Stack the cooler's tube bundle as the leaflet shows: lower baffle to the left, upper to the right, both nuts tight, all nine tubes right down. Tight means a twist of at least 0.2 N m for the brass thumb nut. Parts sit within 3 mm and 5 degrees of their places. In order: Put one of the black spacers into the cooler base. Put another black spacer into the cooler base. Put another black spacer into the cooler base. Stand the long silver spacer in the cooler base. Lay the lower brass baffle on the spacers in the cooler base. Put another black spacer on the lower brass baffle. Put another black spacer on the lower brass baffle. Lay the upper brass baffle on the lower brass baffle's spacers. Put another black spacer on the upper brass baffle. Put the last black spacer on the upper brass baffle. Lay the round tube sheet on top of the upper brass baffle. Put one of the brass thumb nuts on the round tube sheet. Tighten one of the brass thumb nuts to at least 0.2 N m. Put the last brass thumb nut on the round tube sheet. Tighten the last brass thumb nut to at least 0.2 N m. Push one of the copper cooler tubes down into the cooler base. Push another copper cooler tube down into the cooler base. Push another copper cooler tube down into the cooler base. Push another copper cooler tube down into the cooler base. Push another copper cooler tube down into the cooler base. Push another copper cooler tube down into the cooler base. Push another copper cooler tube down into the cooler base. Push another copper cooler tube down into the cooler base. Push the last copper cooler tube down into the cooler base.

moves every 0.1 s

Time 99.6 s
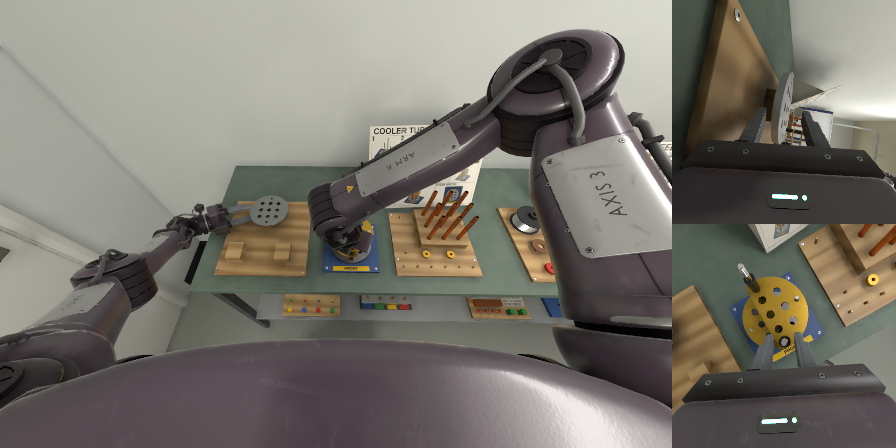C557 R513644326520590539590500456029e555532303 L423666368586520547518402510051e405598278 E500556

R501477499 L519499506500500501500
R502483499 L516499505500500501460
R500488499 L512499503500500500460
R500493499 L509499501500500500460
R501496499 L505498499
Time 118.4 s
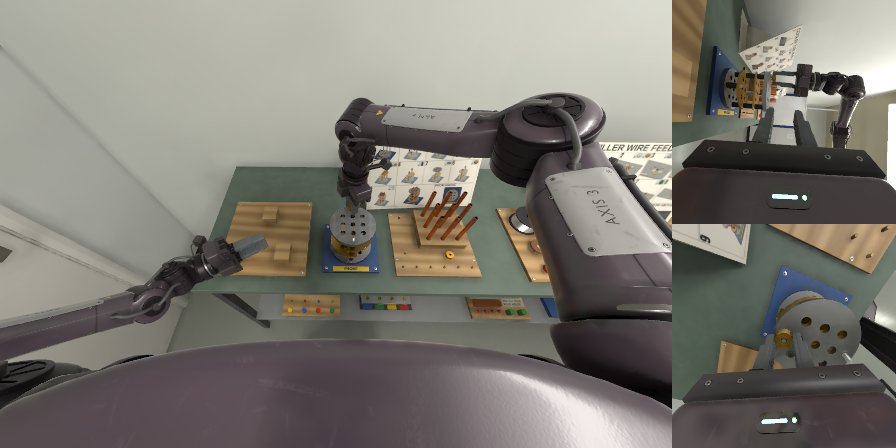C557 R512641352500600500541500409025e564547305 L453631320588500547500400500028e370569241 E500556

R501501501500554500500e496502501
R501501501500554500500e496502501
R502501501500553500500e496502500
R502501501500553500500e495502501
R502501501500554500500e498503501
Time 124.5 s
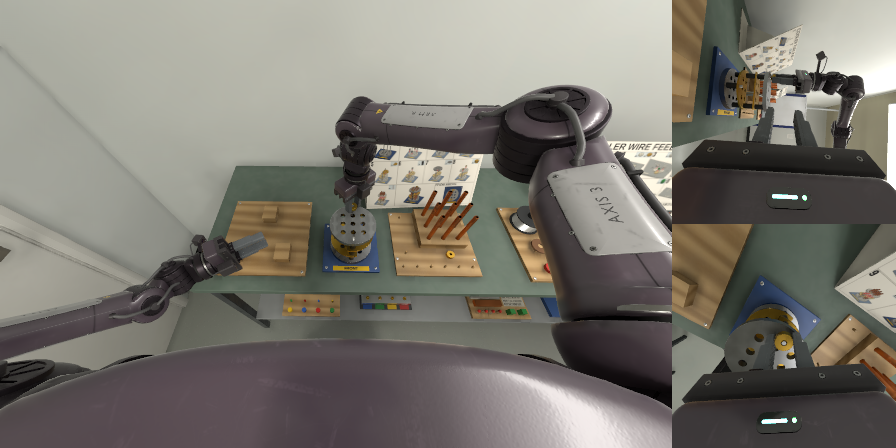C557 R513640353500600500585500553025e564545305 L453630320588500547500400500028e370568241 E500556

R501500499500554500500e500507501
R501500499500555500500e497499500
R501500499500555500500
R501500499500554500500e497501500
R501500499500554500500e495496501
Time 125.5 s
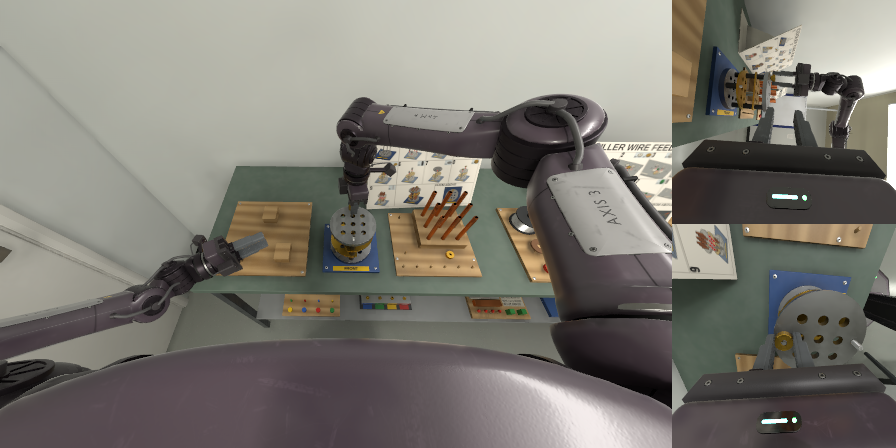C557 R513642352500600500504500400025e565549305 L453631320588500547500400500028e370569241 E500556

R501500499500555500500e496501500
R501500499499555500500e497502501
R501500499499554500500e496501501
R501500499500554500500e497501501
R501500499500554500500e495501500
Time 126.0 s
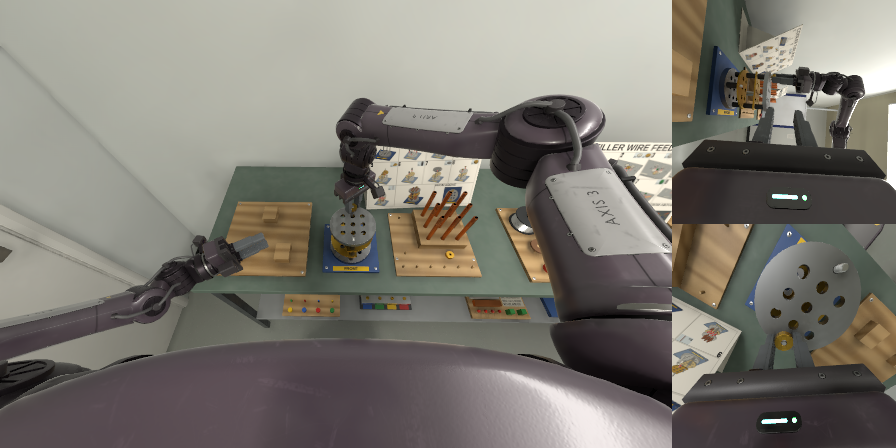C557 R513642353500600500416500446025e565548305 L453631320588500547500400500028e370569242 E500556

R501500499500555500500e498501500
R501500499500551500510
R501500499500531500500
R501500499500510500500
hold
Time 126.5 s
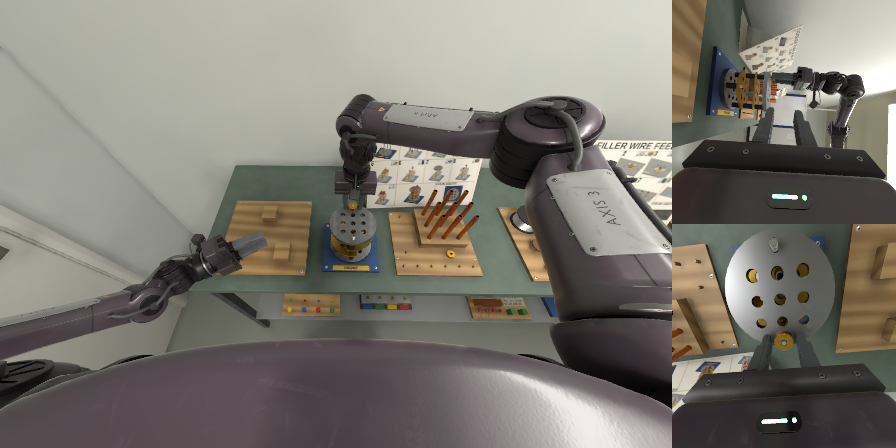C557 R513640353500600500400500503035e565548305 L453629320588500547500400500028e370567241 E500556

R501499498500500500500
hold
hold
hold
R501499499500477501500
R501499499500453501500
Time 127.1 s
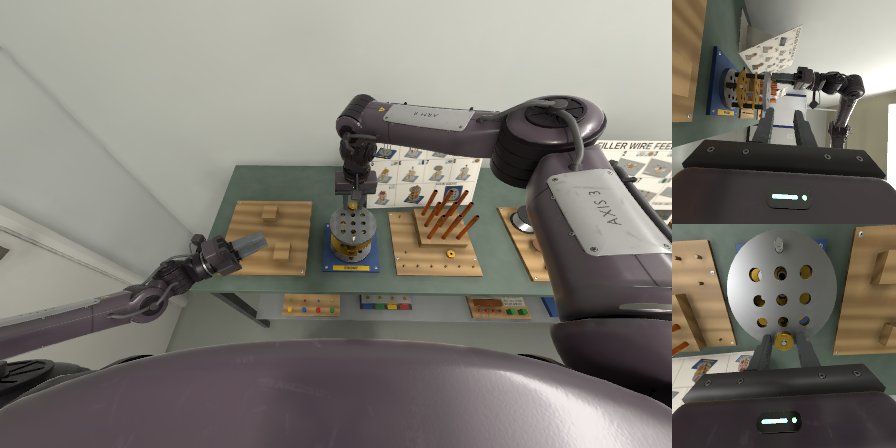C557 R513640353500600500401500489035e565548305 L453629320588500547500400500028e370567241 E500556

R501499499500446500500e492486500
R501499498500446500500
R501499499501445500500
R501500498500445500500e492488499
R501499498500446500500
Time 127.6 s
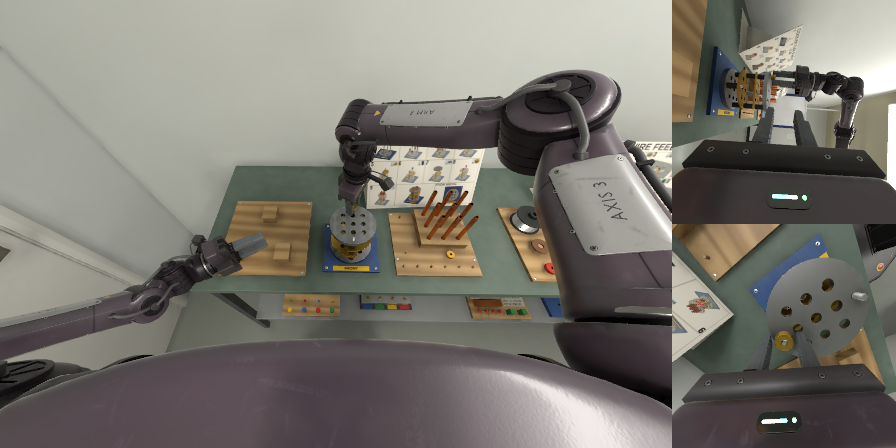C557 R513641352500600500460500408035e562541305 L453630320588500547500400500028e370568241 E500556

R502499499500446500500e490486498
R502499499500446500500
R501499499500446501500e494497500
R501499499500446501500e499503501
R502500499501446500500e499504501
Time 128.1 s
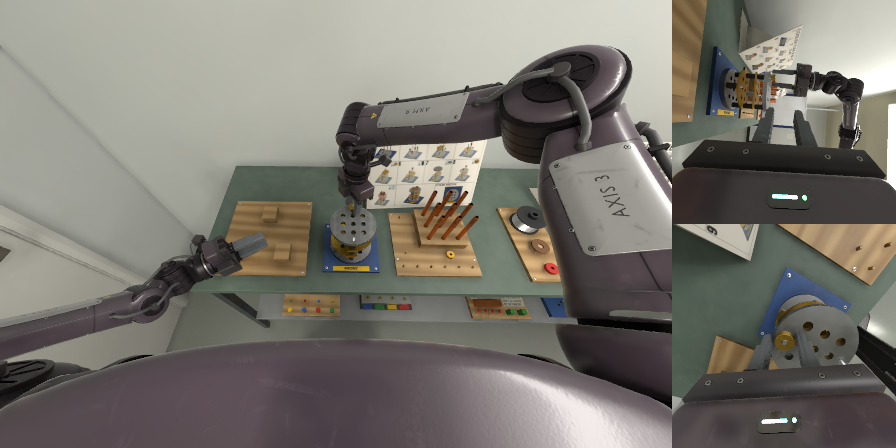C557 R513641353500600499559499419035e560536304 L453630320588500547500400500028e370568241 E500556

R502500499501445500500e498504501
R501499498500445500500e498501500
R500499498500446501500e497500500
R500499499500446501500e497500500
R502499499500445500500e497503501
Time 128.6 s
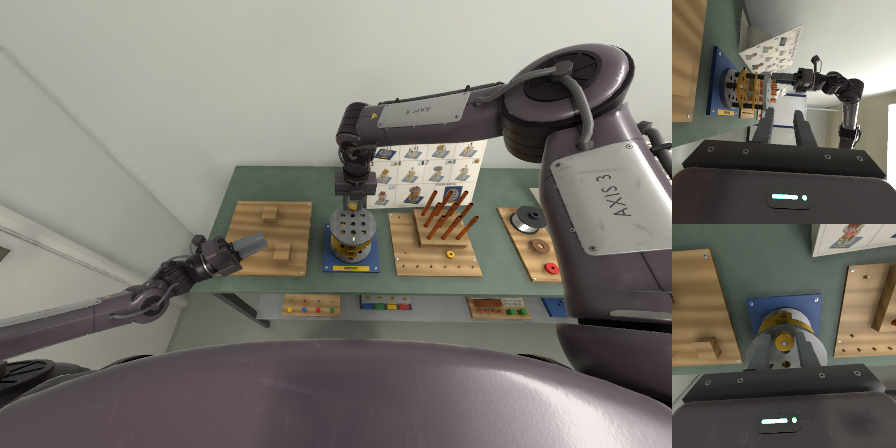C557 R513641353500600500599500511035e560536304 L453630320588500547500400500028e370568241 E500556

R502499499500446500500e497503501
R502500499500446500500e497500500
R501500499501445500500e496500500
R501499498500445500500e498501500
R501499498500446500500e497503501
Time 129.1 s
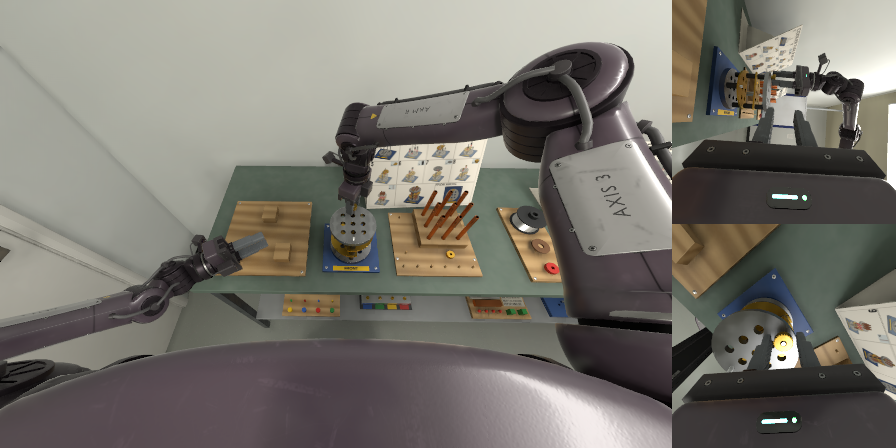C557 R513641353501600500540500591035e560536304 L453630319588500547500400500028e370568241 E500556

R501499499500446501500e499503501
R501500499500450501500e498500500
R501500499500469500500
R501499498500489500500
hold
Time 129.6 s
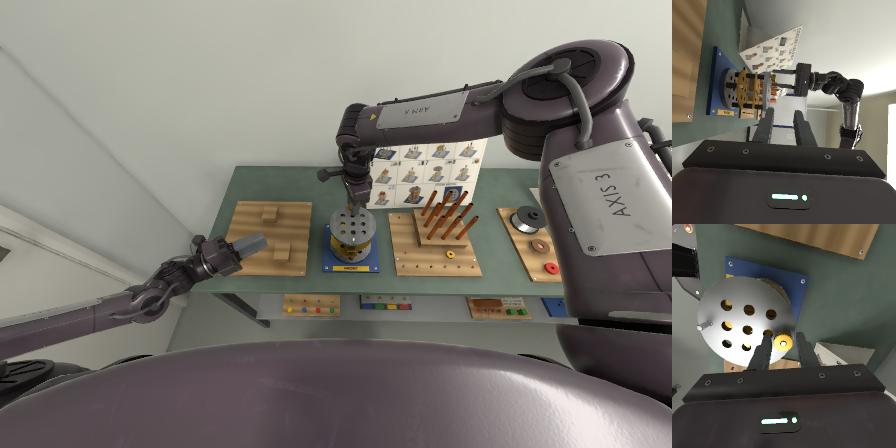C557 R513641353500600500472500596035e560535304 L453630320588500547500400500028e370568241 E500556

R501499498500500500480
hold
hold
hold
R501499499
hold
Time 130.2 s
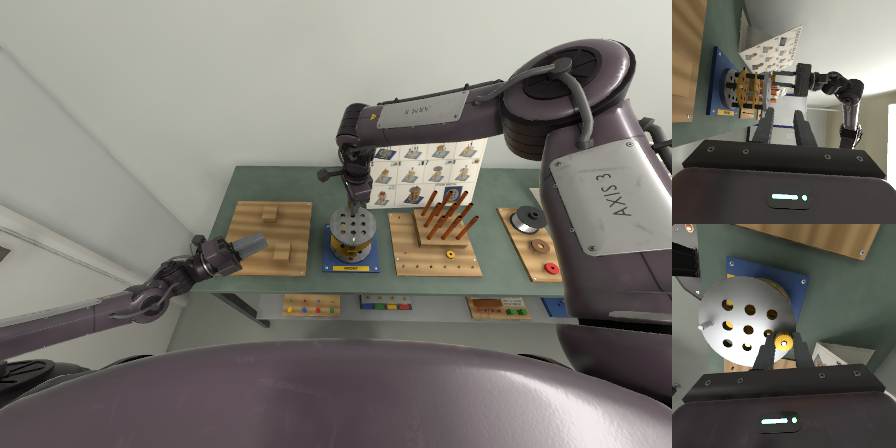C557 R513641352500600500472500596025e559535304 L453630320588500547500400500028e370568241 E500556

R501499499500504500500
R501499499500523500500
R501499499500544500500
R501499499500553500500
R501499499500554500500
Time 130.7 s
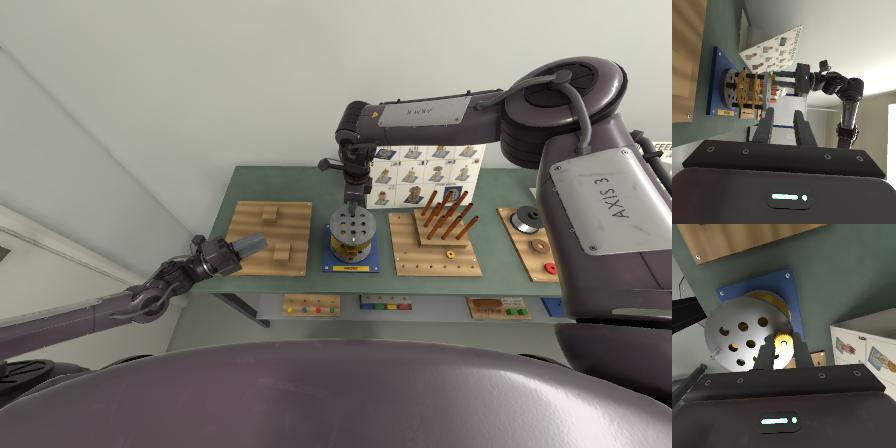C557 R513641352500600500527500596024e562540304 L453630320588500547500400500028e370568241 E500556

R501499499500554500500
R501499499500555500500
R501499499500555500500
R501499499500554500500e500510501
R501499499500554500500e498504501
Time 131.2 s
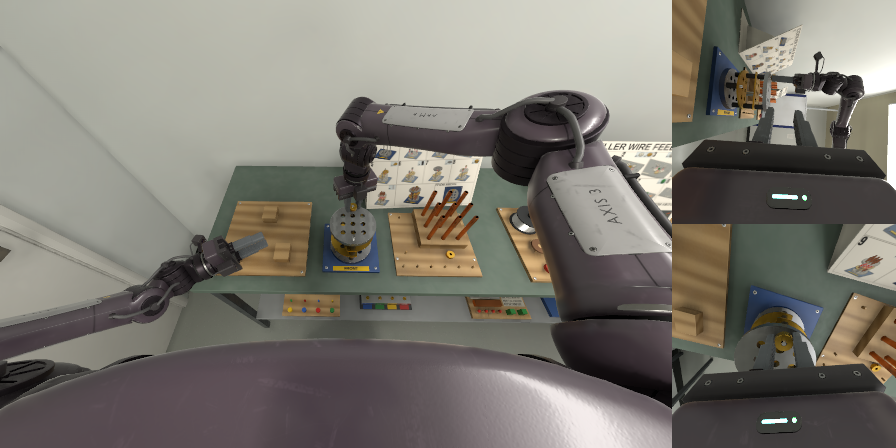C557 R513641352500600500597500525024e565547305 L453630320588500547500400500028e370568241 E500556

R501499499500555500500e495500500
R501499499500555500500e495499500
R501499499500554500500e497501500
R501499499500554500500e497501500
R501499499500555500500e495502501
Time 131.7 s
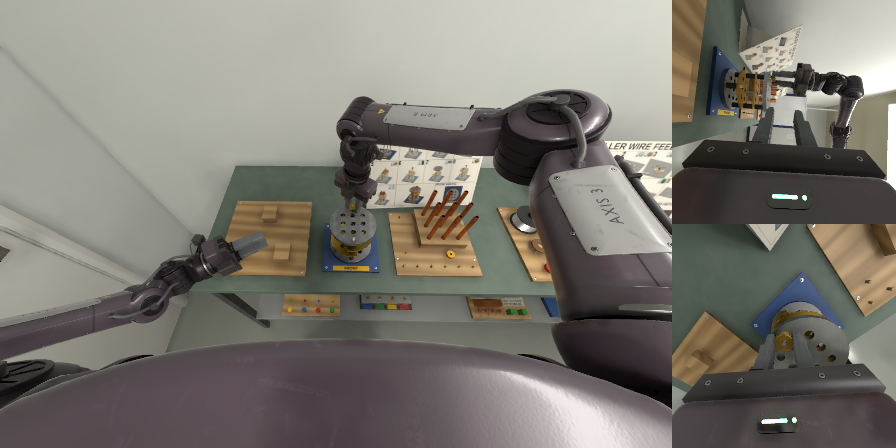C557 R513640352500600500570500428024e565546305 L453629320588500547500400500028e370568241 E500556

R501499499500555500500e495502500
R501499499500554500500e495500501
R501499499500554500500e495503500
R501499499499554500500e496500501
R501499499500555500500e495501500
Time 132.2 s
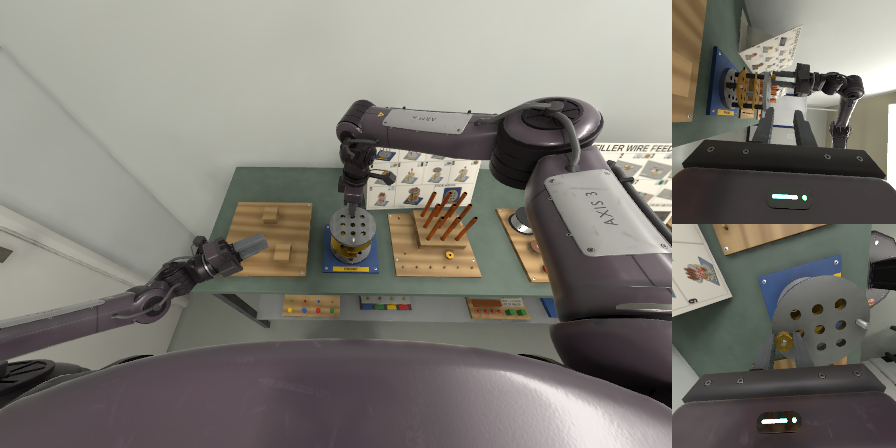C557 R513642353500600500473500404024e565548305 L453632320588500547500400500028e370569242 E500556

R501499499500555500500e495501500
R501499499500554500500e497500500
R501499499500554500500e497500500
R501500499500554500500e497501501
R501499499500550500511
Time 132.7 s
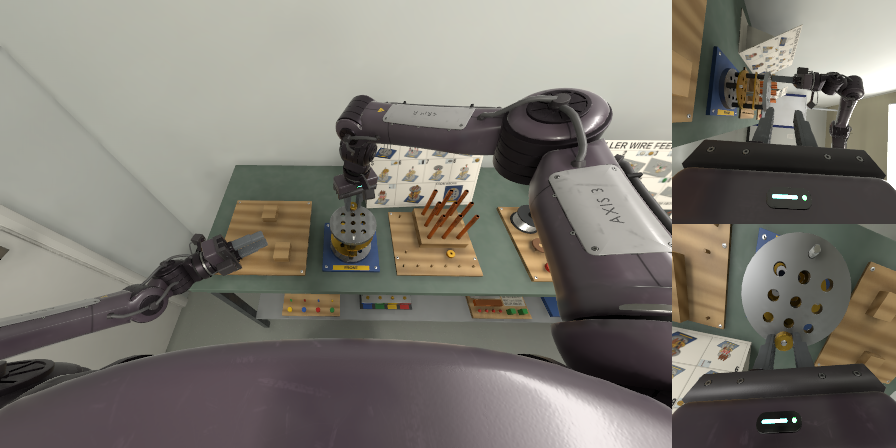C557 R513641353500600500403500475024e565547305 L453630320588500547500400500028e370568241 E500556

R501499499500532500500
hold
hold
hold
hold
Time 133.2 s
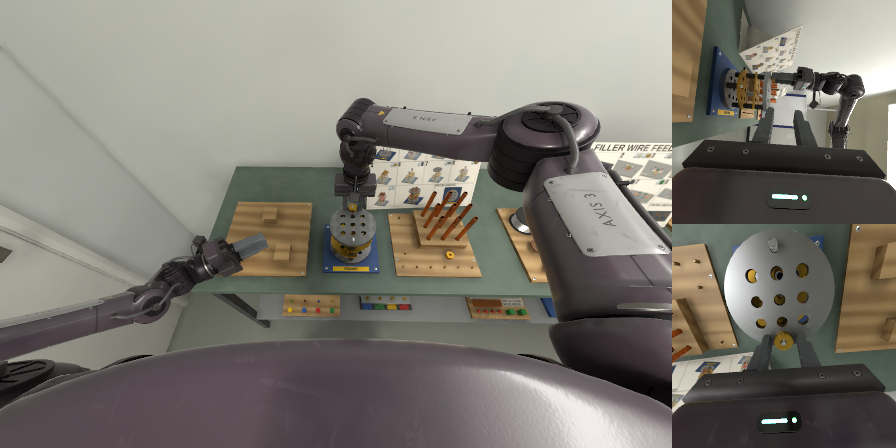C557 R513642353500600500400500503035e565550305 L453631320588500547500400500028e370569241 E500556

hold
hold
R501500499500479500500e496493500
R501500499500457500500
R501499498500449500500
R501498499500449500500
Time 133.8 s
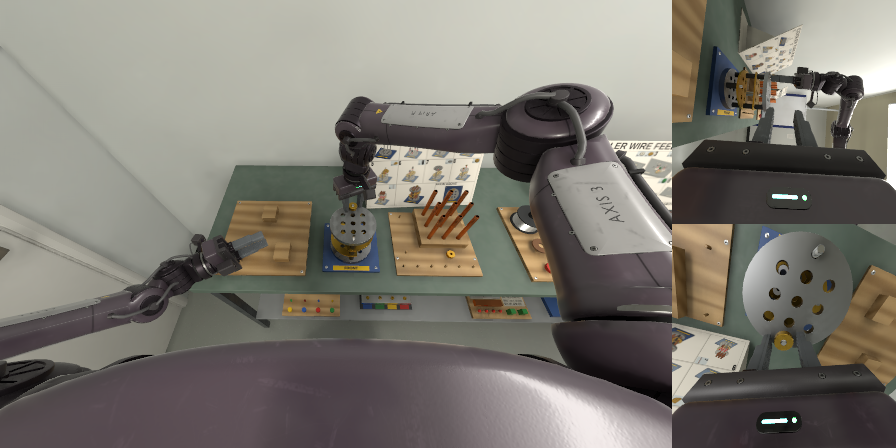C557 R513640353500600500412500453035e564544305 L453629320588500547500400500028e370568241 E500556

R502499498500449500500e490488500
R501499498500450500500
R501500498500450501500
R501500499500449501500e490486498
R502499499500449500500e491491499
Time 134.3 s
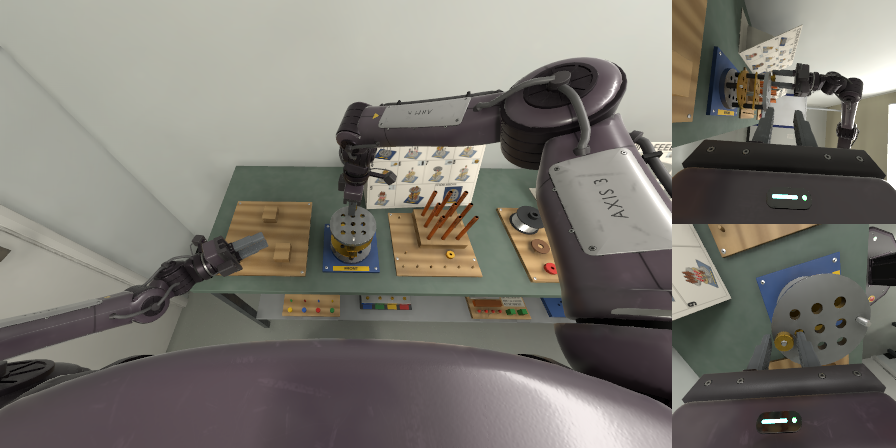C557 R513641352500600500490500401035e561538304 L453630319588500547500400500028e370568241 E500556

R501498499501449500500
R501499499500450500500e497500500
R502499499500450500500e498505501
R502500499500449500500e498505501
R501500499500449500500e497501500
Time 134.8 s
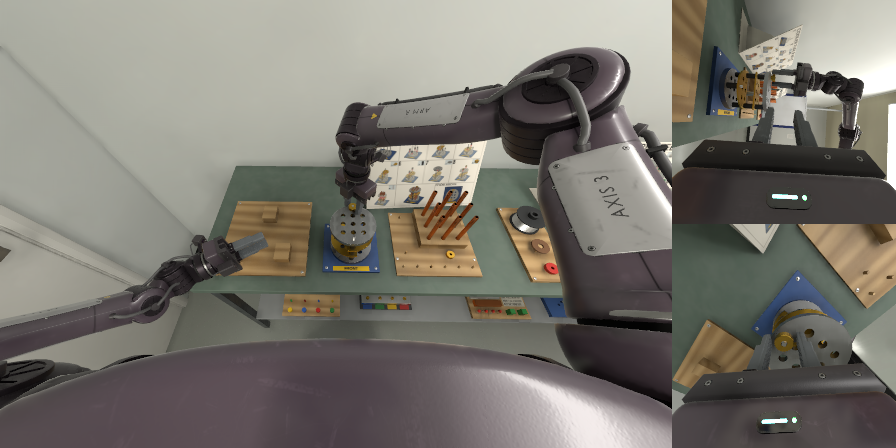C557 R513641353500600500577499436035e560537304 L453630320588500547500400500028e370568241 E500556

R500499498500449501500e498500500
R501499498500449501500e498503501
R502499499501449500500e499504501
R501500499501450500500
R501499499500450500500e496500500
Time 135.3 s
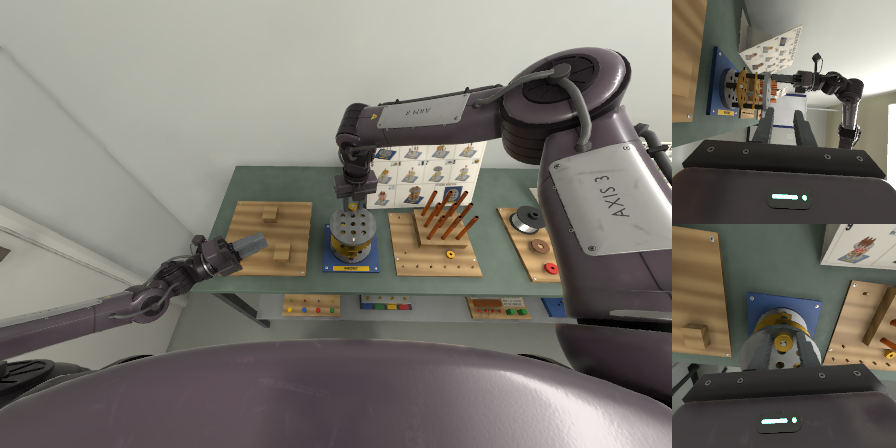C557 R513641353500600500596500527035e560536304 L453630320588500547500400500028e370568241 E500556

R501499498500449500500e498504501
R501500498500449500500e497503501
R501499499500449500500e497500500
R501499499500449501500e499501500
R502499498500449500500e499504501
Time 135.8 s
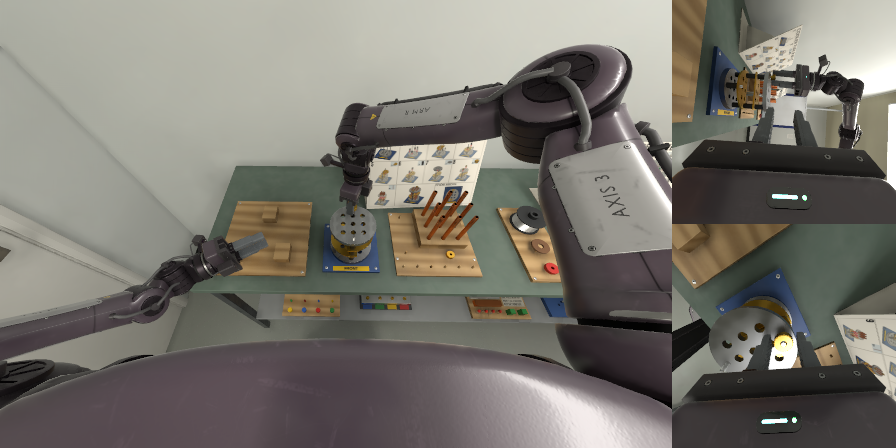C557 R513641353500600500531500595035e560536304 L453630319588500547500400500028e370568241 E500556

R502499499500450500500e497503501
R501500499500453500500e496503501
R500499499500471500500
R501499498500490500500
hold
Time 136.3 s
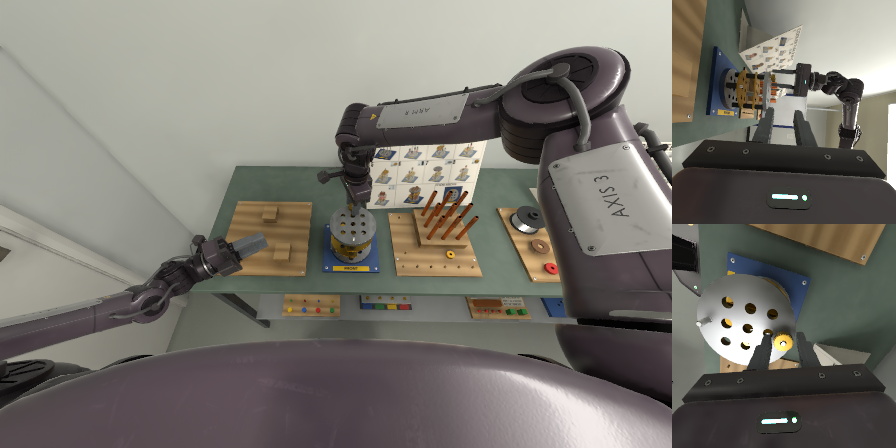C557 R513641353500600500467500594035e560536304 L453630320588500547500400500028e370568241 E500556

R502499499500500500480
R501499499
hold
hold
R501500499
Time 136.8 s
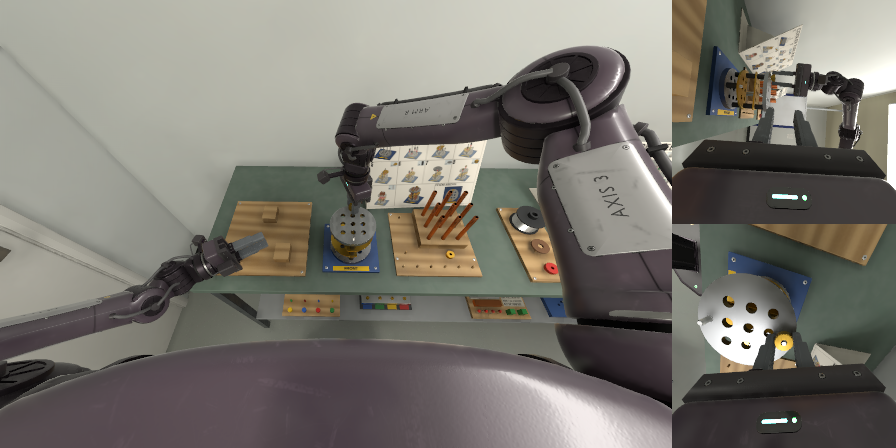C557 R513641353501600500467500594025e560536304 L453630320588500547500400500028e370568241 E500556

hold
R501500499500504501500
R501500499500522501500
R501500499500541500500
R501500499500549500500
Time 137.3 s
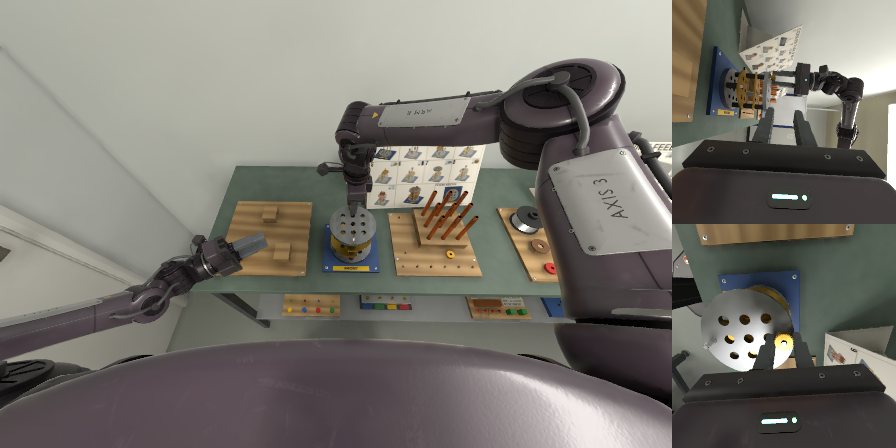C557 R513641353500600500508500600025e561539305 L453630320588500547500400500028e370568241 E500556

R501500499500551500500
R501500499500551500500
R501500499500551500500
R501500499500551500500
R501500499500551500500e500508501
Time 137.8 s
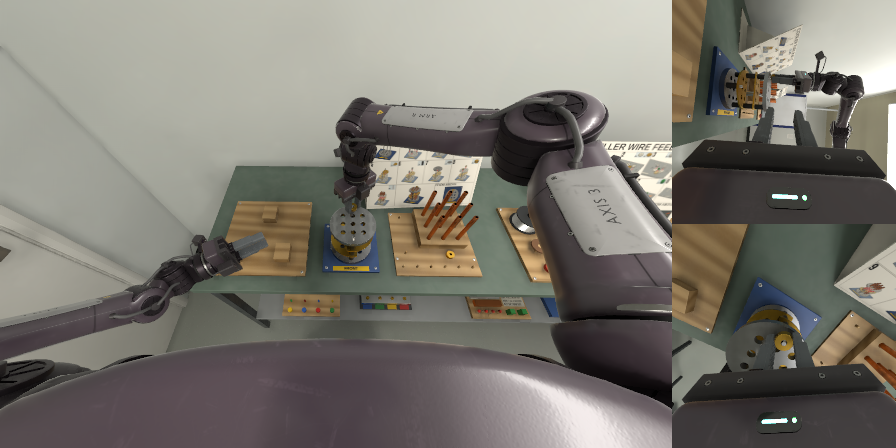C557 R513641352500600500582500557025e565547305 L453630320588500547500400500028e370568241 E500556

R501500499500551500500e497502500
R501500499500551500500e496499500
R501500499500551500500
R501500500500550500500e497502501
R501500500500551500500e496500501
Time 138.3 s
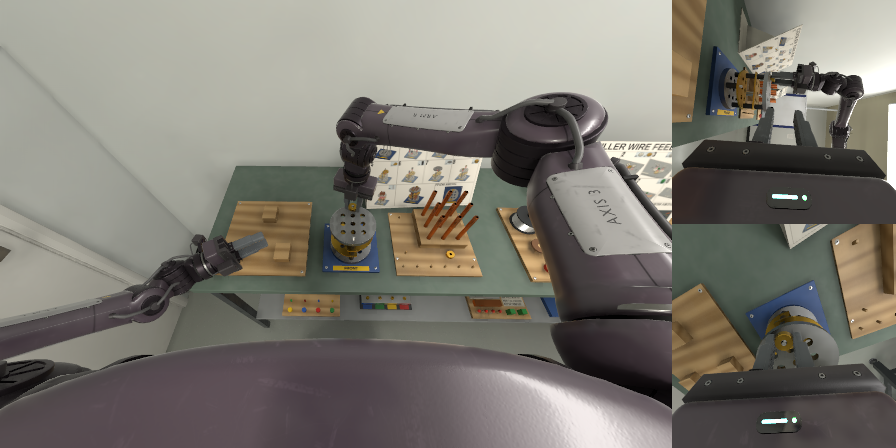C557 R513641353500600500589500455025e565548305 L453631320588500547500400500028e370569241 E500556

R501500499500551499500e496502501
R501500499500550499500e496501501
R501500499500550500500e496500500
R501500499500551500500e494498500
R501500499500551500500
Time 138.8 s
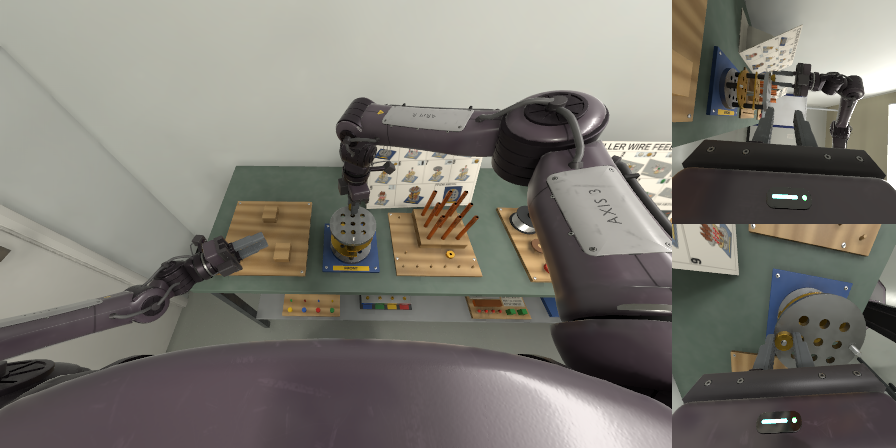C557 R513641353500600500513500401025e565547305 L453630320588500547500400500028e370568241 E500556

R501500499500551500500e497502500
R501500499500551500500e495498501
R501500499500551500500e497501501
R501500499500551500500e497501501
R501500499500550500500e496504500
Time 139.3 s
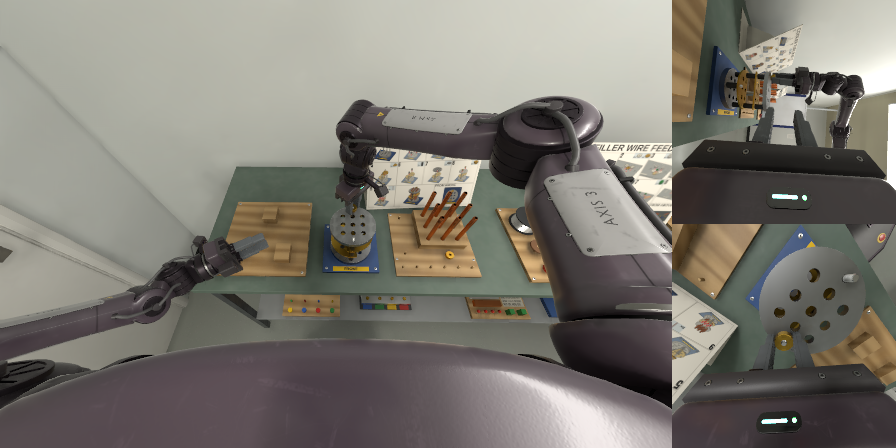C557 R513642353500600500425500434025e565548305 L453631320588500547500400500028e370569242 E500556

R501500499500550500500e496500500
R501500499500551500500
R501500499500548500510
R501500499500529500500e498505501
R501500499500510500500
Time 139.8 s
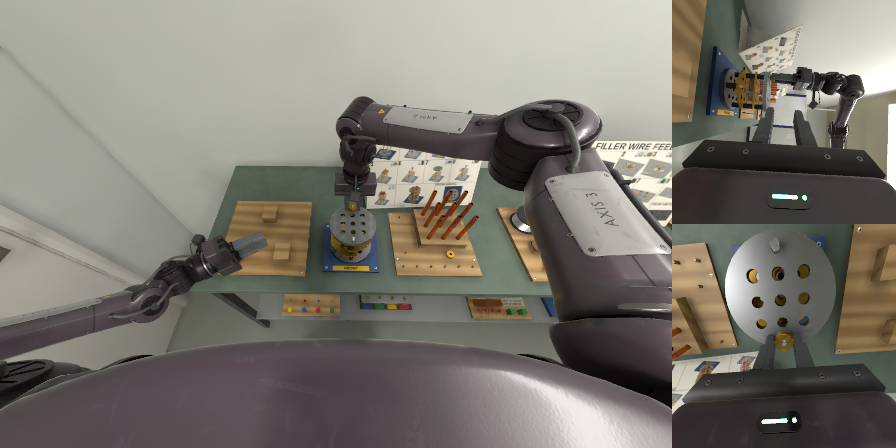C557 R513641353500600500400500503025e565550305 L453630320588500547500400500028e370568241 E500556

hold
hold
hold
hold
hold
R501499498500478501500
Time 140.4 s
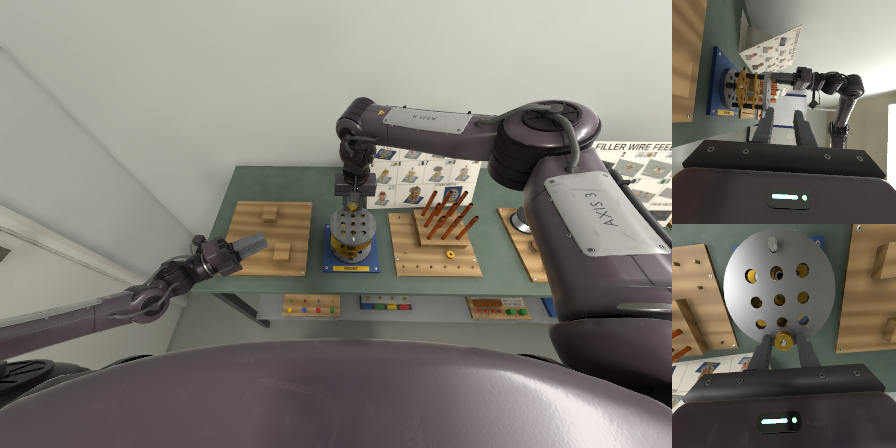C557 R513641353500600500400500503035e565549305 L453630319588500547500400500028e370568241 E500556

R501499499500456501500
R501499499500448500500
R501499498500448500500e490487500
R501499498500449500500
R502499499501448500500
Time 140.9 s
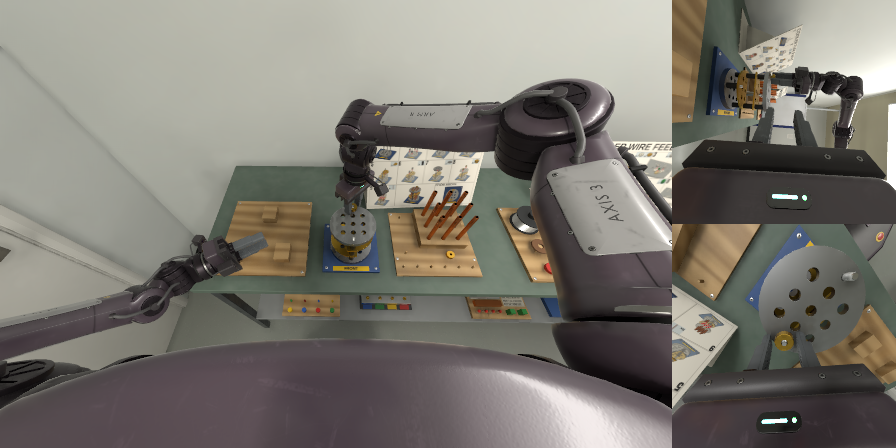C557 R513641353500600500438500422035e563543305 L453630320588500547500400500028e370568241 E500556

R502499499500448500500e490487499
R501499499500449500500
R501499499500449500500
R501500498500448500500e494495499
R501499498500448500500e498500500
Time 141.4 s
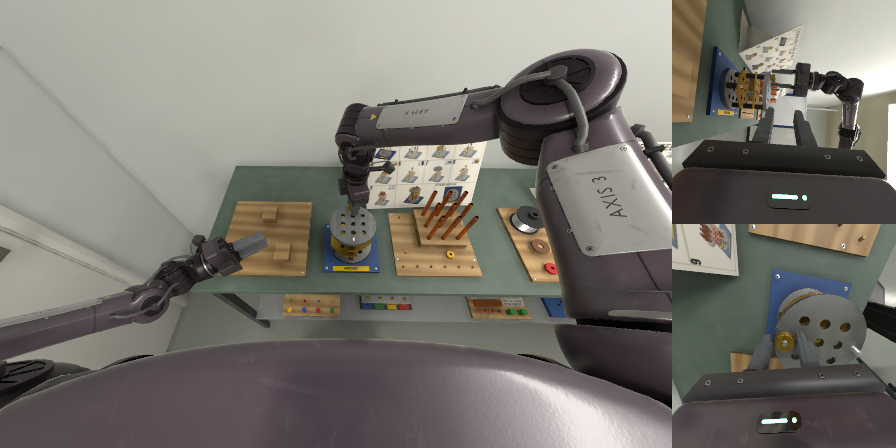C557 R513641353501600500532500405035e560537304 L453630320588500547500400500028e370568241 E500556

R501499499500449501500e498503501
R502499499500449501500
R502500499500449500500e497501500
R501499499501448500500e497504501
R501500498500448500500e498501500
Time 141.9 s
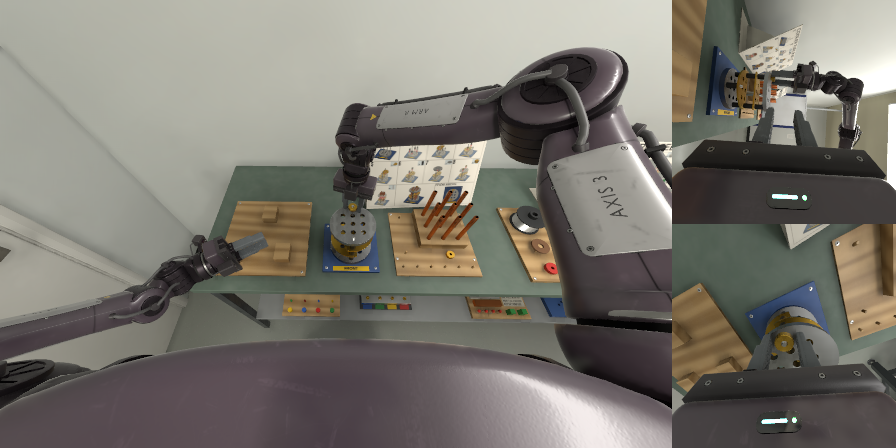C557 R513641353500600500597500475035e560537304 L453630319588500547500400500028e370568241 E500556

R501499499500448500500e497500500
R501499499500448500500e497504501
R501499499500449500500e498504501
R502500498500449501500e499500500
R501499498500448501500e498500500
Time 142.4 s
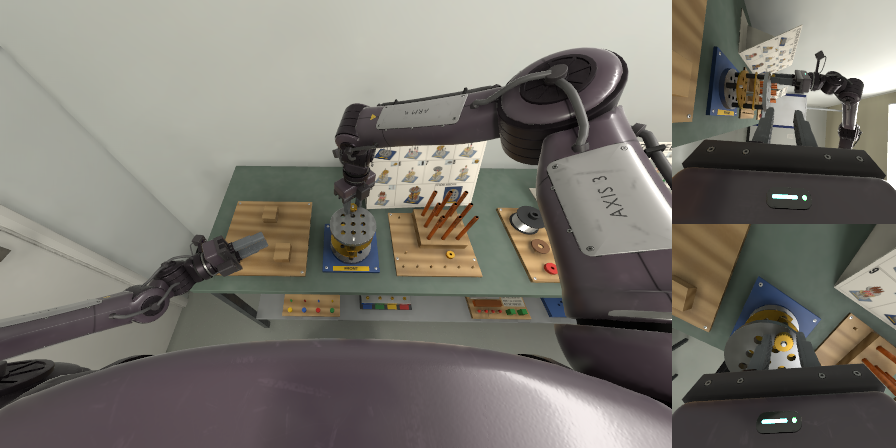C557 R513641352500600500574500567035e560537304 L453630320588500547500400500028e370568241 E500556

R501499499500448500500e498501500
R501499499500449500500e498504501
R501500499500449500500e498501500
R501500499500448500500e497500500
R501499498500448500500
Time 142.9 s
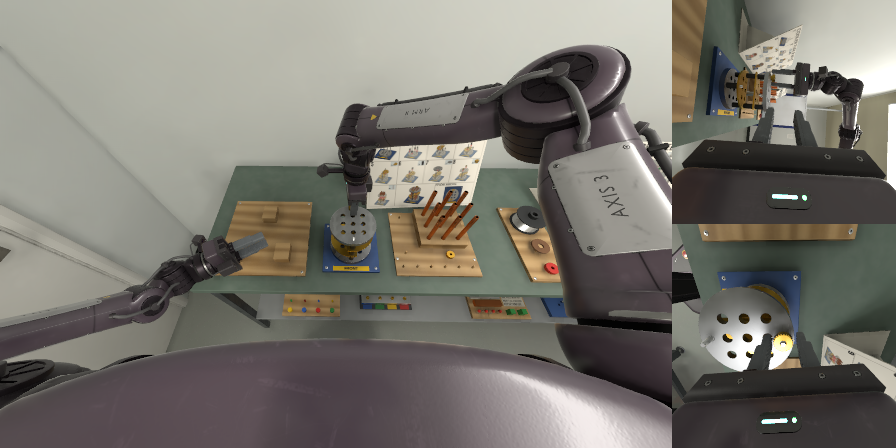C557 R513641353500600500484500599035e560536304 L453630320588500547500400500028e370568241 E500556

R501499498500448500500
R501499499500452500500
R501499499500471500500
R501499499500490501500
hold
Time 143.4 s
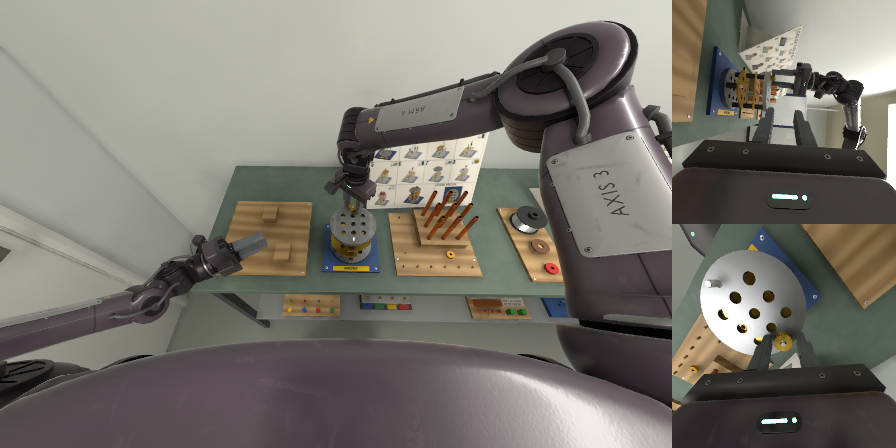C557 R513641353500600500427500568035e557532303 L453630320588500547500400500028e370568241 E500556

R502500499500500500480
hold
R501499498
hold
hold
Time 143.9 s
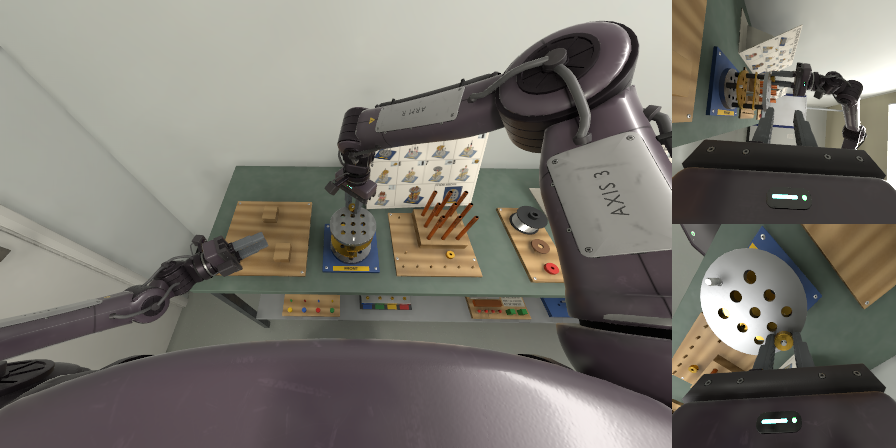C557 R513641353500600500427500568025e557532303 L453630319588500547500400500028e370568241 E500556

hold
R501499498500504500500
R500499498500523500500
R500499498500542500500
R500499499500550500500
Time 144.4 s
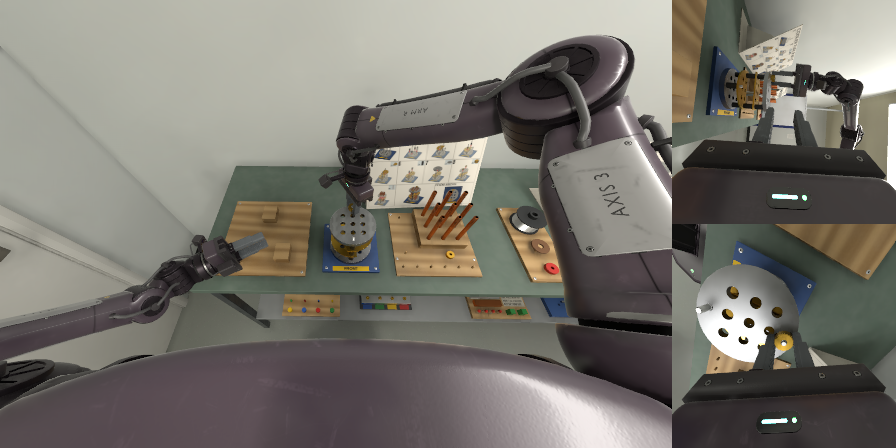C557 R513642352501600500461500592025e558534304 L453630319588500547500400500028e370568241 E500556

R500499499500552500500
R500499499500553501500
R500499499500553501500
R500499499500553500500
R500499500500553500500
